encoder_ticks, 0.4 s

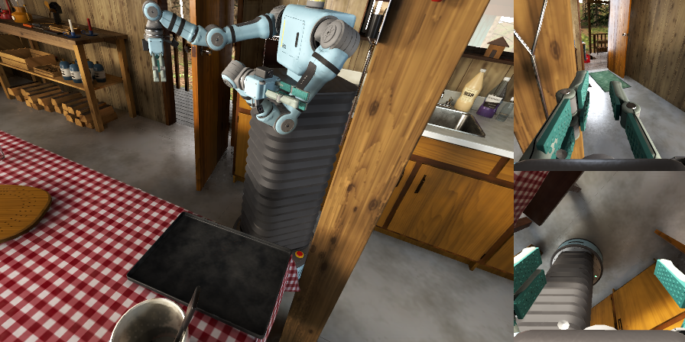R joints 69 0 46 0 -115 0, 552 -212 351, 0 0 -100, 0 -100 0, 120. L joints 22 -5 115 -112 -105 41, 265 404 475, -41 91 -1, 91 41 0, 24. Torso joints 473. Camera 600 954 698, -34 -75 -57, -93 35 10
2838,2048,2569,2048,737,2048,120,2300,1994,3353,773,855,2519,24,473

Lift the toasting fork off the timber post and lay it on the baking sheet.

2846,2048,2563,2048,735,2048,120,2355,1991,3381,748,886,2439,24,438
